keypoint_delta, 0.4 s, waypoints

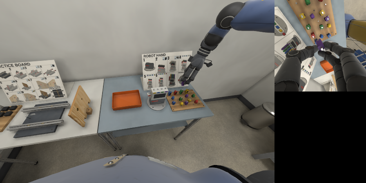R 322 426 478, -25 96 -13, -29 -20 -93, 5, tips 0 -17 176, 15 18 178, -15 3 176. Base. Camera 612, 0 75 66, 100 1 0

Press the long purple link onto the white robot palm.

R413473470497498495500499503t500508497i500489496m500499500 B500500500
